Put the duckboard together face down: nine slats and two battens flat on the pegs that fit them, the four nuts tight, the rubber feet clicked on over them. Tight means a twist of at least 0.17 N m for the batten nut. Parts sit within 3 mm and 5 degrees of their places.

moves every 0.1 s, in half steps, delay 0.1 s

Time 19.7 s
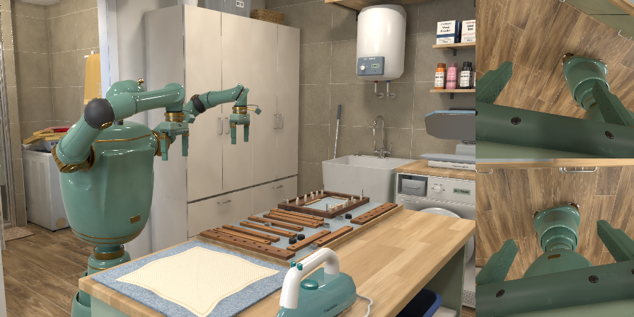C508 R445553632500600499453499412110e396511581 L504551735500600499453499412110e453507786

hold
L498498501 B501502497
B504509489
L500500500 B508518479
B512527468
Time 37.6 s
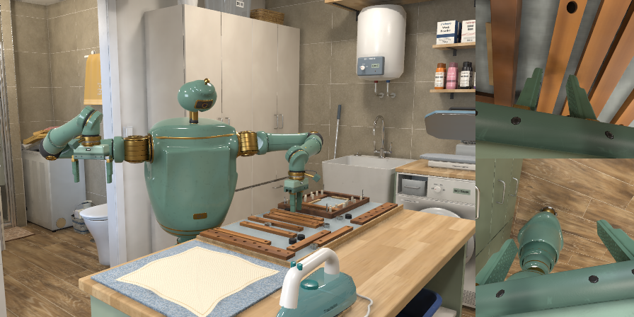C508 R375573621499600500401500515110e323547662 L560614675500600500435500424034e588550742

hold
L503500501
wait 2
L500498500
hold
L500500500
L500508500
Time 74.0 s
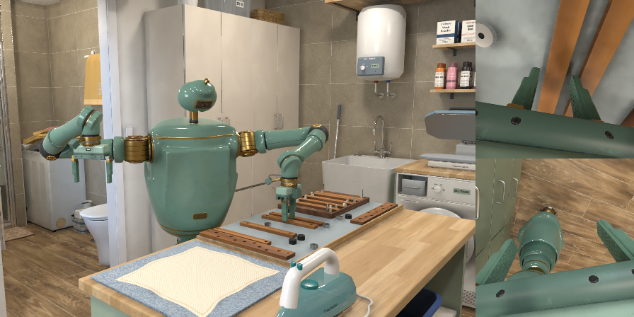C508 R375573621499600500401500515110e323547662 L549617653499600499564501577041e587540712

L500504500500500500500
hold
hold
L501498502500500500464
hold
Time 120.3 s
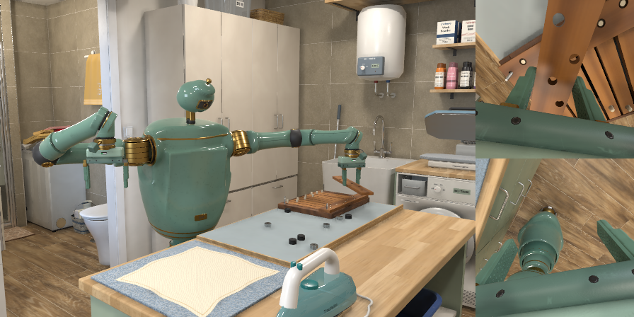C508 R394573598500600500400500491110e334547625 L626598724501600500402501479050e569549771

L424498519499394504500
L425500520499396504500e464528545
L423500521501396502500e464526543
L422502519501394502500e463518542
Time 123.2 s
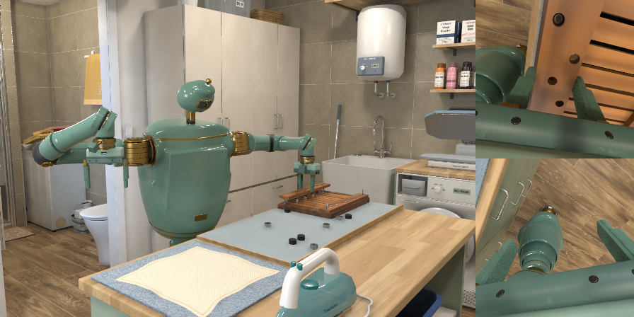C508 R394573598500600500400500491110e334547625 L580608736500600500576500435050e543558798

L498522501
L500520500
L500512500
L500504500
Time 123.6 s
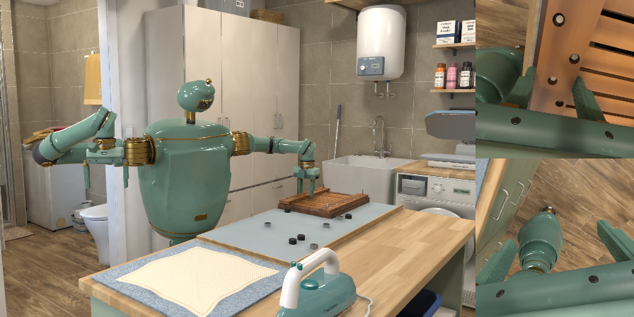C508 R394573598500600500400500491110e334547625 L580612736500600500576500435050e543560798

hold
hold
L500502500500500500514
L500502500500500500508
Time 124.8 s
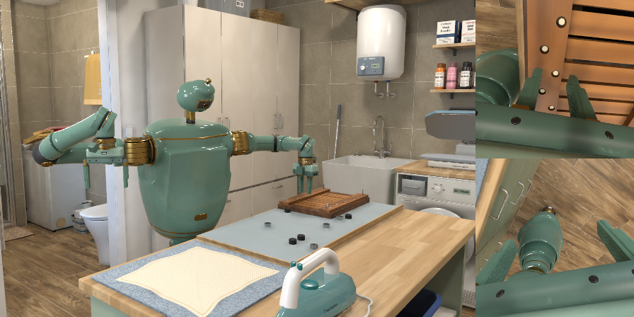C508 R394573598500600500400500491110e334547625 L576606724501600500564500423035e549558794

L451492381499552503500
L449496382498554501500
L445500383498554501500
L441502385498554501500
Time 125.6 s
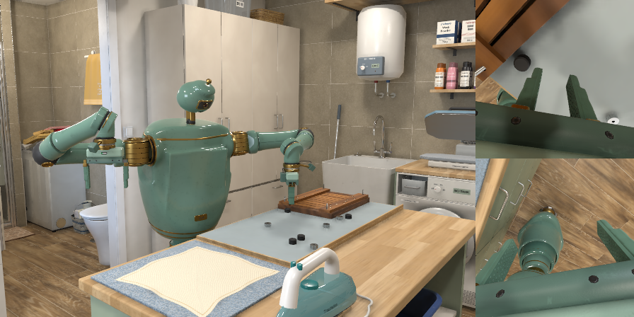C508 R394573598499600499400499491110e334547625 L555606678500600501495501400035e578546747

L425510394496552501500
L424512396496554501500
L427514404498550501500
L433518417498544501500
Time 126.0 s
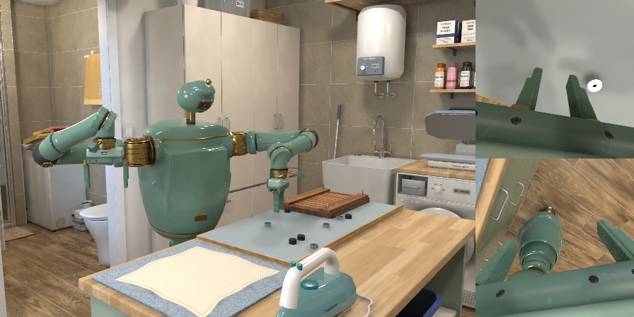C508 R394573598499600499400499491110e334547625 L540608656500600501458500409035e578545717

L448520437499534503500
L466518461496522501500
L483514480496510501500
L493508492498504501500
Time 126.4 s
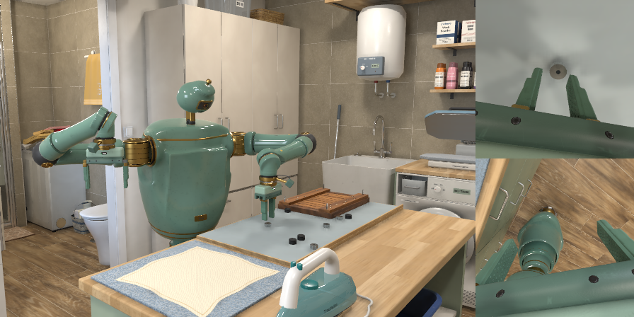C508 R394573598499600500400499491110e334547625 L528613642499600500436500423035e572548700

L499502498
hold
hold
hold
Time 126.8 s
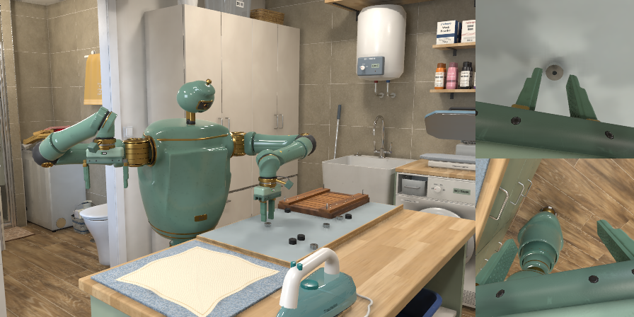C508 R394573598500600500400500491110e334547625 L528613641499600500435499424035e572548699

L500510500
L500520500
L501524502
L501522502
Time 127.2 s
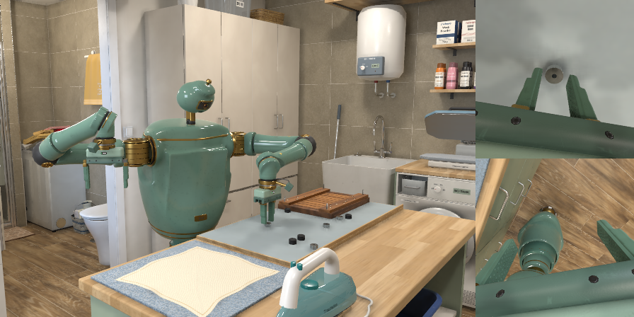C508 R394573598500600500400500491110e334547625 L528616641499600500435499424035e572550698

L500514500
L500506500
hold
hold
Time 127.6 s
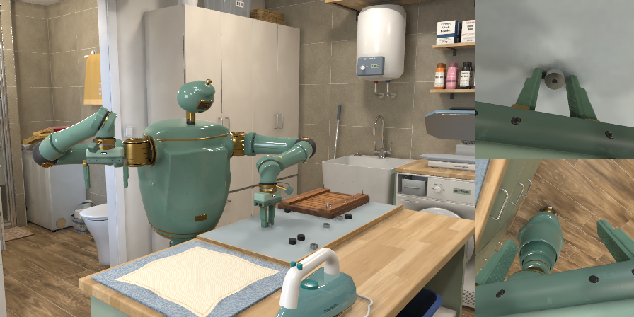C508 R394573598500600500400500491110e334547625 L528619641499600500435499424035e572552698

L500498500500498500465
hold
L498498501500500500500
hold
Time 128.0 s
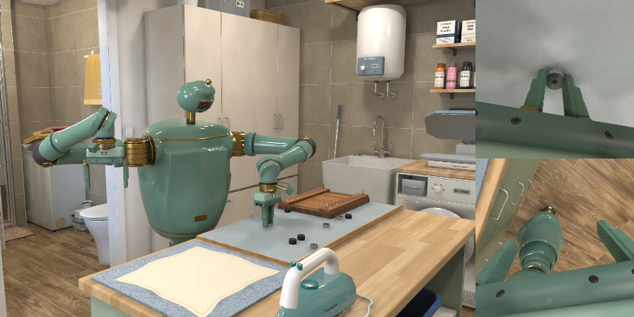C508 R394573598500600500400500491110e334547625 L528619641499600500436499423022e572552698

L500496500
L500486500
L501474502
L501464502
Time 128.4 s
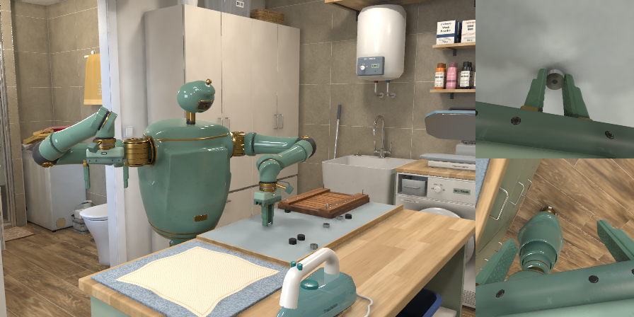C508 R394573598500600500400500491110e334547625 L528617641499600500435499424022e572551698

L501464502
L500476500
hold
hold
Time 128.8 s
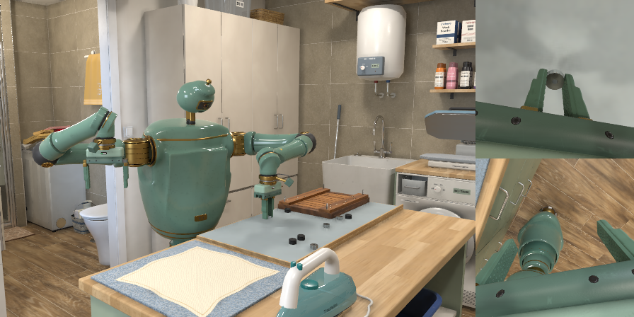C508 R394573598500600500400500491110e334547625 L528611641499600500435499424022e572547699

hold
L516488510500488500500
L538478519500474500500
L570472534500456500500e523484564
L593472547500440500500e529488587
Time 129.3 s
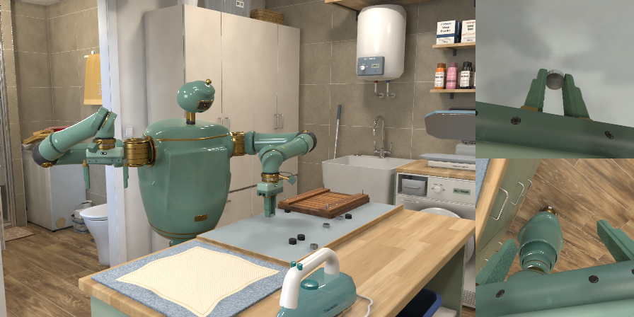C508 R394573598500600500400500491110e334547625 L530610642499600500440499420022e574545702

L606474554500430500500e525484595
L610480554502426499500
L612480552501426497500
L610482554502426499500
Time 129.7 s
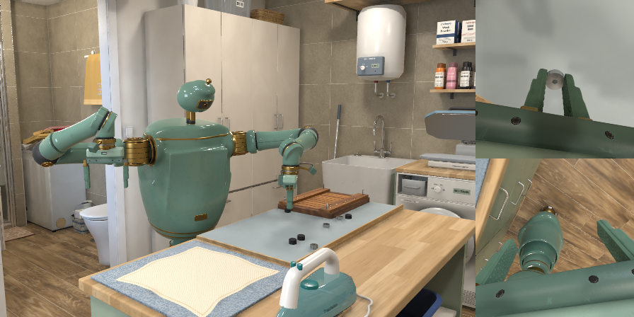C508 R394573598500600500400500491110e334547625 L553604653499600499487499401022e578542722

L612486554500426500500
L610492554500428500500
L600498549501434497500
L585502540501444497500
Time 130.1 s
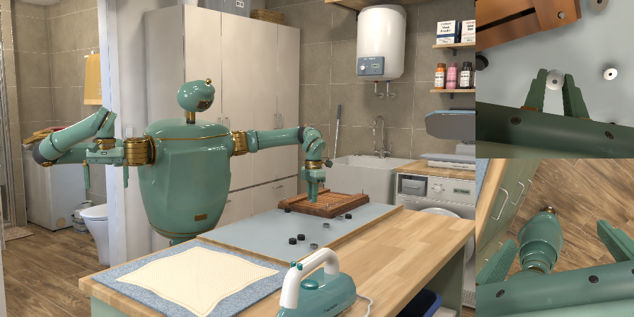C508 R394573598500600500400500491110e334547625 L576601665498600499540500408022e579542738

L557510528501462497500
L533514517501478497500
L515510506
L505502503500498500500
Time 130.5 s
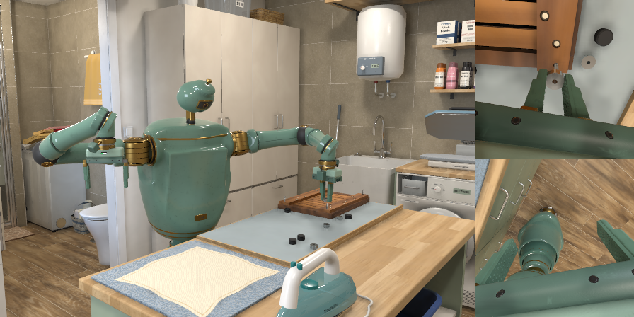C508 R394573598500600500400500491110e334547625 L590603671500600500566500425022e578543743

L500500500
hold
hold
L498502501
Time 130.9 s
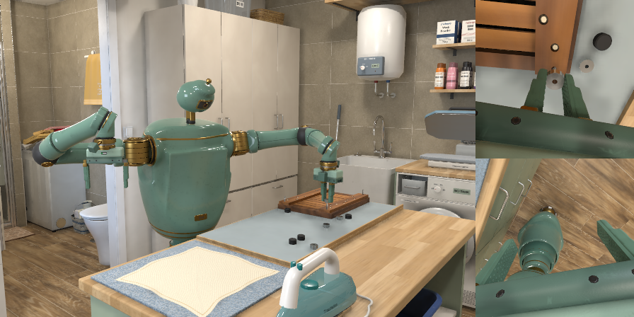C508 R394573598500600500400500491110e334547625 L590604671500600500566500425022e578543743

L498508501
L498510501
L500510500498500501500
hold
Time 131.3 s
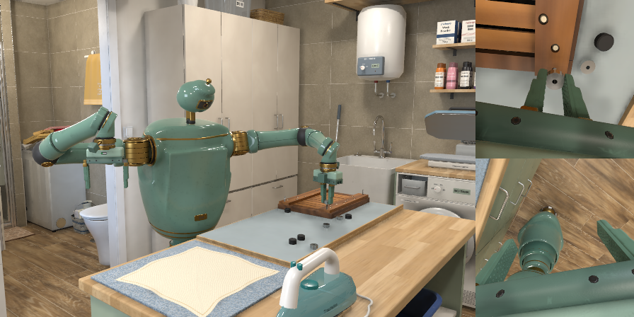C508 R394573598500600500400500491110e334547625 L590605671500600500566500425022e578544743

hold
hold
L498506501
L498514501
L500516500
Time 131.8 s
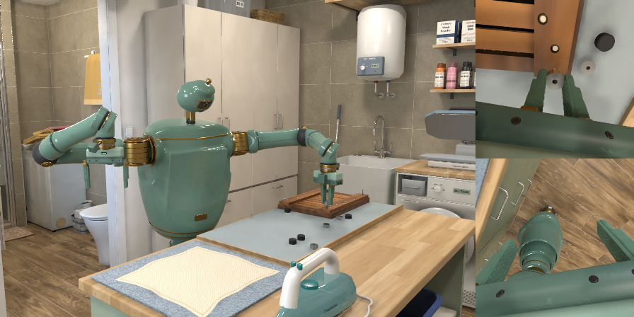C508 R394573598500600500400500491110e334547625 L590606671499600499566500425022e578544743

L500514500
L500510500
L498504501500504500500
L500502500500526500500
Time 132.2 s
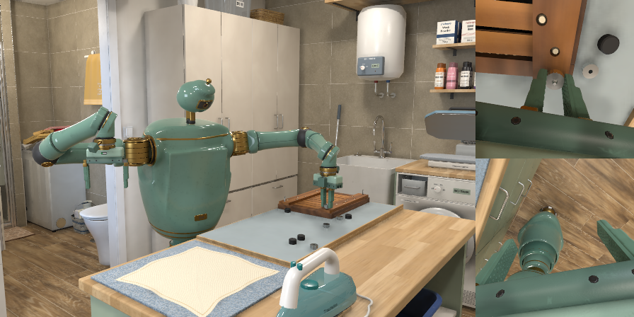C508 R394573598500600500400500491110e334547625 L590609671499600499566500425022e579545743

L500502500500554500500
L500502500500586500500
L500502500500608500500
L500502500500620500500
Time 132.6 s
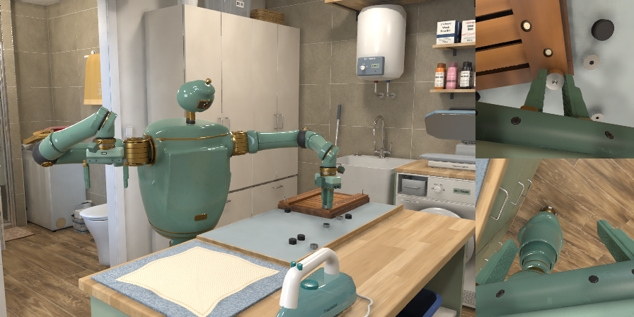C508 R394573598500600500400500491110e334547625 L590609671499600499535500406022e579546743

L500502500500622500500
L500502500500622500500
L500502500498622501500
L498502501498622501500e500506500
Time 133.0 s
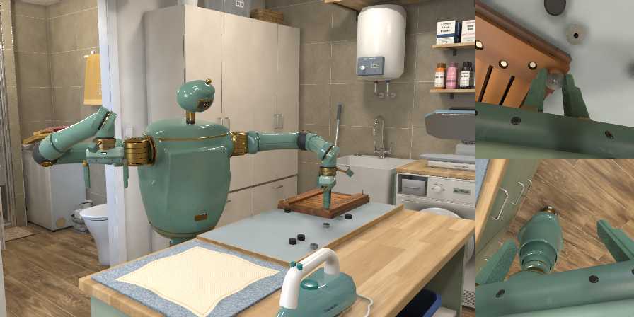C508 R394573598500600500400500491110e334547625 L590609671499600500461499408022e579549743

L498502501500622500500
L498502501500622500500
L498502501500622500500
L498502501500622500500
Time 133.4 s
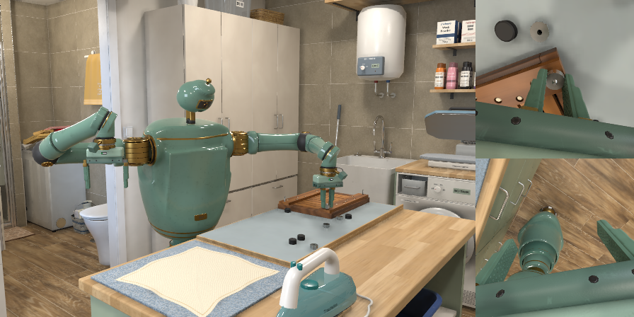C508 R394573598500600500400500491110e334547625 L590609671499600500401499483022e579551743

L498502501500622500500
L498502501500622500500
L498502501500622500500
L498502501500622500500e500506500
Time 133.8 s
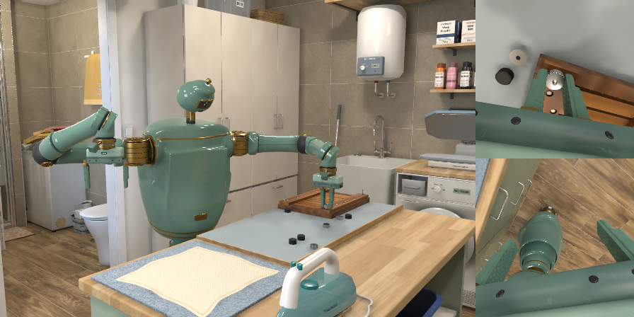C508 R394573598500600500400500491110e334547625 L590609671500600500424500566022e579553743

L498502501500622500500
L498502501500622500500
L498502501500622500500
L498502501500622500500
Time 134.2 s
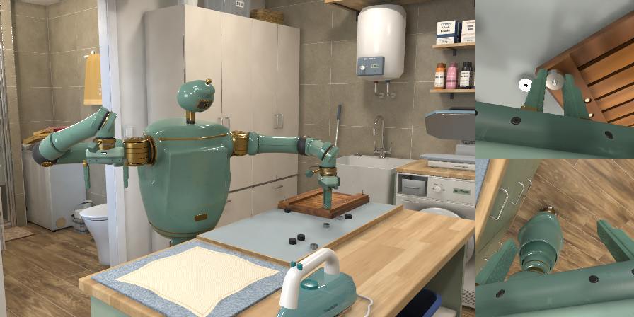C508 R394573598500600500400500491110e334547625 L590609671500600500503500600022e579555743

L498502501500622500500
L498502501500624500500
L498502501500624500500
L498502501500622500500e499508498
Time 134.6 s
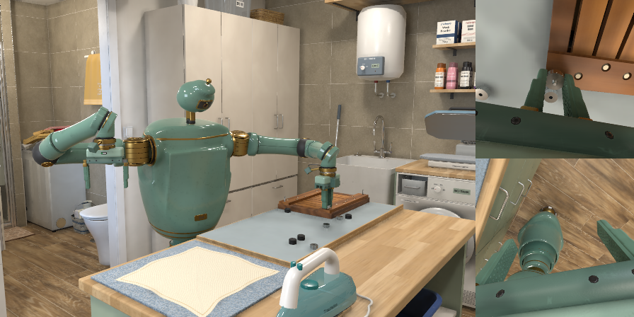C508 R394573598500600500400500491110e334547625 L590609671500600499579500561022e578558743

L498502501500618500500
L498502501500600500500
L498502501500574500500
L498502501500542500500
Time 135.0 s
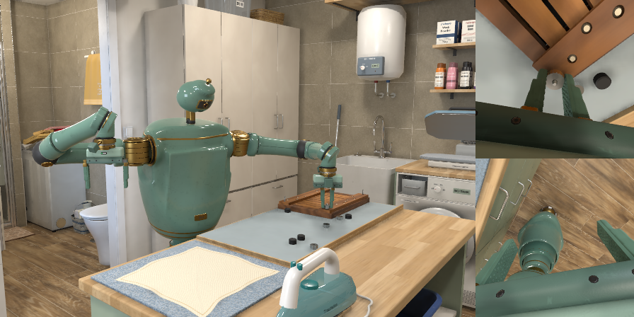C508 R394573598500600500400500491110e334547625 L590609671500600499599500483022e578560743

hold
hold
hold
L498502501500500500514
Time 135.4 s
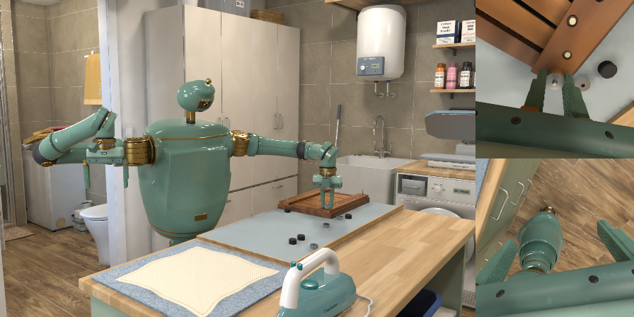C508 R394573598500600500400500491110e334547625 L590609671500600499594500465022e578560743

L498502501500500500511
hold
hold
L500498500500490500500
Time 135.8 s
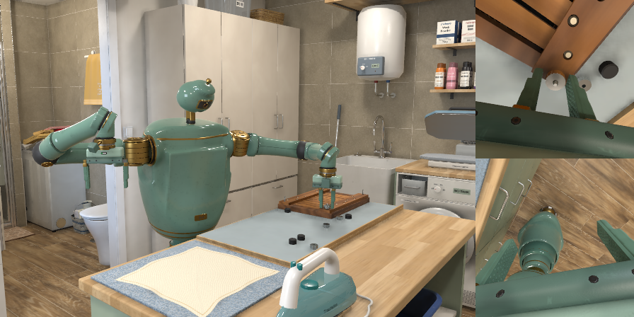C508 R394573598500600500400500491110e334547625 L590610671500600499594500465033e578560743

L500498500500472500500
L500498500500442500500
L501498502500408500500
L501498502501388502500
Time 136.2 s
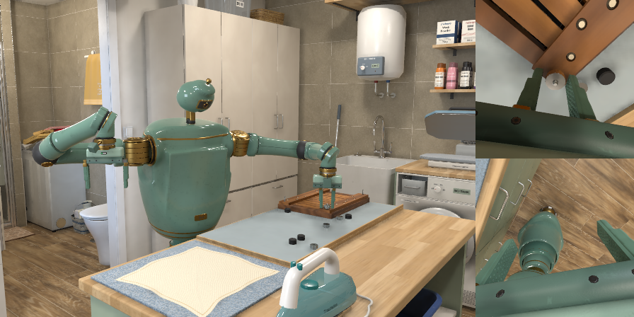C508 R394573598500600500400500491110e334547625 L590610671500600499599500486033e578560743

L500498500501382502500
L500498500500380500500e502482499
L498500501502380499500
L498498501500380500500
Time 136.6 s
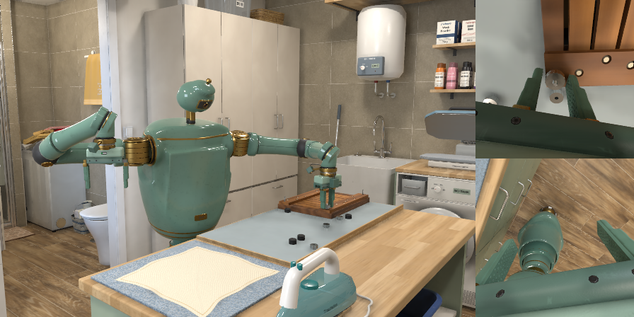C508 R394573598500600500400500491110e334547625 L590610671499600499576501565033e578557743

L500498500500378500500
L501500502500378500500
L500500500500380500500
L498500501500380500500
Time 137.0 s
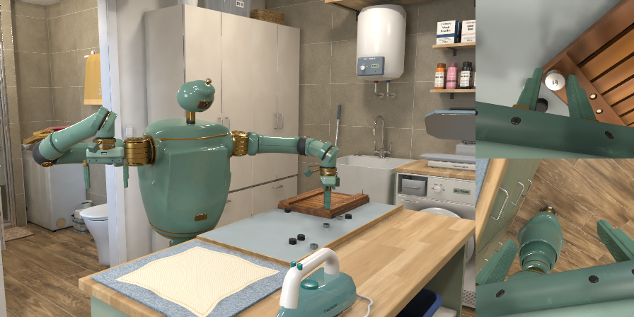C508 R394573598500600500400500491110e334547625 L590610671499600499497501600033e579555743

L498498501500380500500
L501498502501380502500
L500498500501380502500e501484496
L500500500502378499500
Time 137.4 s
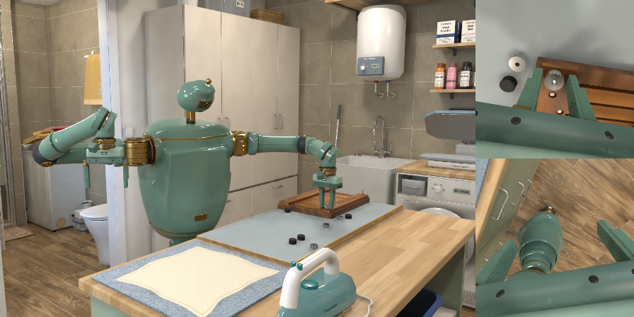C508 R394573598500600500400500491110e334547625 L590609671499600499421500561033e579553743

L500500500502380499500
L500500500500380500500
L500498500500380500500
L499498503500380500500
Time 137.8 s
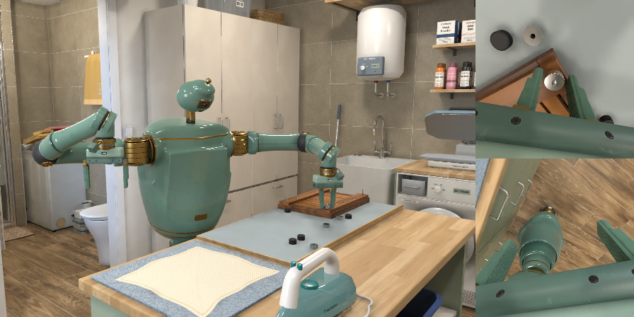C508 R394573598500600500400500491110e334547625 L590610671499600500403499478033e579551743

L499498503500380500500
L500500500500398500500
L500500500500434500500
L500500500500468500467
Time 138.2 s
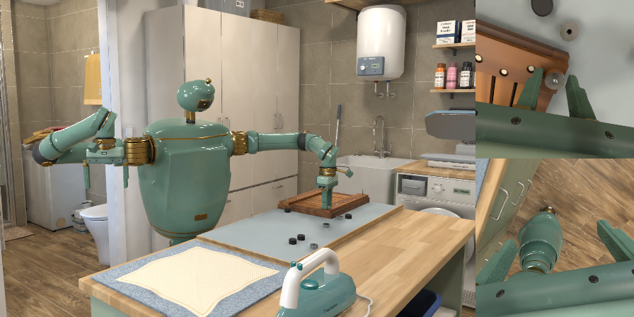C508 R394573598500600500400500491110e334547625 L590609671499600500445499417033e579549743

L500498500500488500500
L500498500
hold
L500498500498522501500
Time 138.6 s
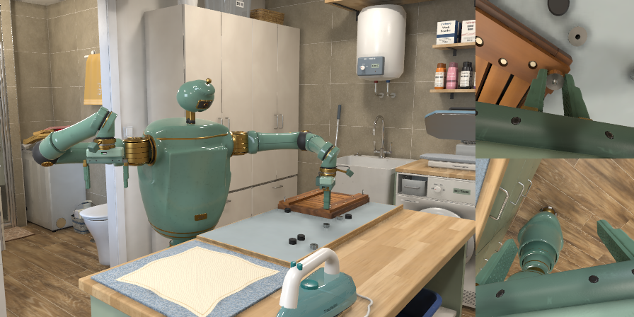C508 R394573598500600500400500491110e334547625 L590610671499600500465500406022e579549743

L500500500498562501500e500498500
L500500500500594500500
L500500500500610500500
L500500500498618501500
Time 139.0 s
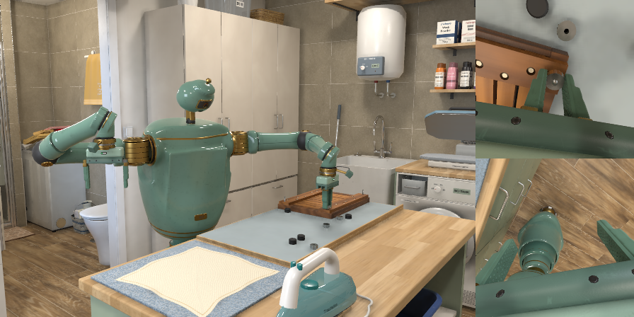C508 R394573598500600500400500491110e334547625 L590610671499600500432499427022e579549743

L498500501498620501500
L498500501500620500500
L498500501500622500500
L498500501500622500500
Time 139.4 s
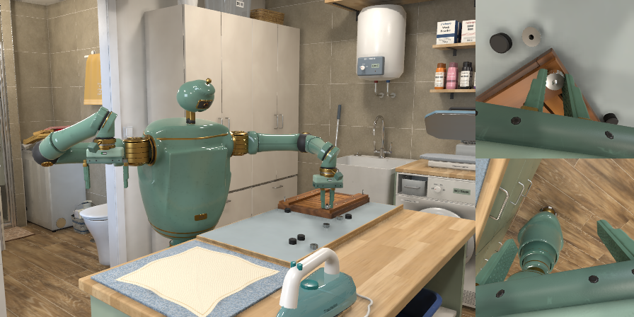C508 R394573598500600500400500491110e334547625 L590610671500600500400500505022e579551743

L498500501500620500500
L498500501500620500500
L498500501500620500500e500504500
L498500501500622500500
